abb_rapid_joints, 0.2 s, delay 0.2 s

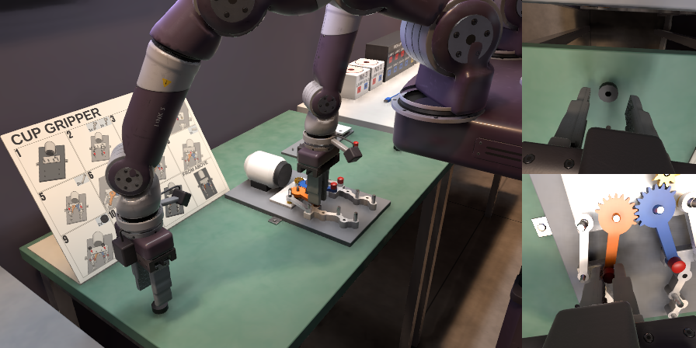R joints -49 51 32 85 1 13 49, 310 103 52, 0 1 -100, 0 -100 -1, 14. L joints 46 60 25 69 0 27 36, 375 514 54, 0 0 -100, 99 -14 0, 44. Torso joints 921. Base. Camera -127 858 571, 54 -69 -47, -79 -61 -2
T_ROB_R: MoveAbsJ [-49.3,50.6,31.8,84.5,0.6,12.7,48.9], vmax, fine, tool0;
T_ROB_R: g_MoveTo 13.7;
T_ROB_L: MoveAbsJ [45.9,59.6,24.9,68.6,-0.2,27.1,36.2], vmax, fine, tool0;
T_ROB_L: g_MoveTo 44.0;
Set_torso [920.6];
Set_base [0.0,0.0,0.0];

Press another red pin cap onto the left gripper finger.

T_ROB_R: MoveAbsJ [-49.3,49.9,31.9,85.1,0.8,12.5,48.7], vmax, fine, tool0;
T_ROB_R: g_MoveTo 0.0;
T_ROB_L: MoveAbsJ [45.9,59.5,25.0,68.8,-0.2,26.9,36.2], vmax, fine, tool0;
T_ROB_L: g_MoveTo 44.5;
Set_base [0.1,0.0,0.0];
